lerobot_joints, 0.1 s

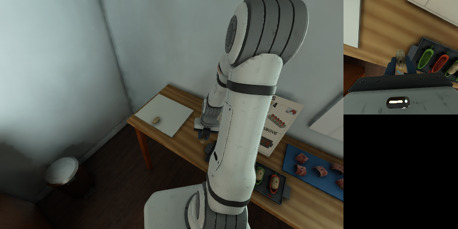R joints 15 21 138 1 21 2, 396 -90 912, 0 1 -100, -32 -95 -1, 26. Torso joints 539. Base. Head -9 48. Camera 1 137 1568, 65 -11 -75, -16 -99 0
{"j1.pos": 15.2, "j2.pos": 21.4, "j3.pos": 137.9, "j4.pos": 1.1, "j5.pos": 20.5, "j6.pos": 2.3, "grip.pos": 24, "t1.pos": 539.4, "forward.pos": 0.0, "left.pos": 0.0, "turn_left.pos": 0.0, "pan.pos": -9.2, "tilt.pos": 48.5}

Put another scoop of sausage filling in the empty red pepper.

{"j1.pos": 26.2, "j2.pos": 19.6, "j3.pos": 141.8, "j4.pos": -0.3, "j5.pos": 18.4, "j6.pos": 3.2, "grip.pos": 20, "t1.pos": 539.4, "forward.pos": -0.1, "left.pos": -0.1, "turn_left.pos": 0.0, "pan.pos": -9.2, "tilt.pos": 48.5}
